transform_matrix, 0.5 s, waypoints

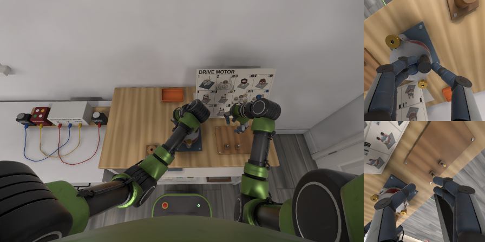R 470 -246 1054, 0 0 -100, -70 -72 0, 35, tips 0 -27 146, 12 26 147, -12 26 147. L 487 0 994, 1 1 -100, 51 86 1, 27, tips 0 22 146, 12 -22 147, -12 -22 147. Base. Head 0 62. Camera 98 -2 1803, 47 0 -88, 0 -100 0
right matrix: 0.715 -0.699 0.003 0.470 -0.699 -0.716 -0.002 -0.246 0.003 -0.001 -1.000 1.054; gripper: 0.035; thumb: 0.000 -0.027 0.146; index: 0.012 0.026 0.147; middle: -0.012 0.026 0.147
left matrix: -0.862 0.506 0.006 0.487 0.506 0.862 0.013 0.000 0.001 0.014 -1.000 0.994; gripper: 0.027; thumb: 0.000 0.022 0.146; index: 0.012 -0.022 0.147; middle: -0.012 -0.022 0.147
base: 0.000 0.000 0.000
head: -0.001 1.082

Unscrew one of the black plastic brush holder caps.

right matrix: 0.715 -0.699 0.003 0.469 -0.699 -0.716 -0.002 -0.246 0.003 -0.001 -1.000 1.054
left matrix: -0.354 0.935 0.010 0.487 0.935 0.353 0.019 0.000 0.014 0.016 -1.000 0.993; middle: -0.012 -0.021 0.147
